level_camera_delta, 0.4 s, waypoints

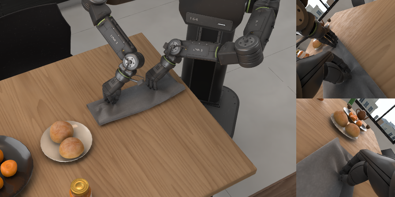R -81 1476 1301, -2 100 -1, -87 -2 -50, 0, tips 12 28 105, 17 39 104, 3 39 105, -11 38 102, -24 40 92. L 81 1476 1405, -2 100 -2, 88 2 47, 0, tips 13 -35 105, 18 -48 106, 3 -45 106, -11 -39 102, -24 -41 92. Camera 1490, 3 74 67, 100 -4 0

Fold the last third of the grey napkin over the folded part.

R495491507500500500501t500507498i501499500m500500500r500500500l501500500 L497491506500500500501t500495499i500501499m500504499r500500500l500500500
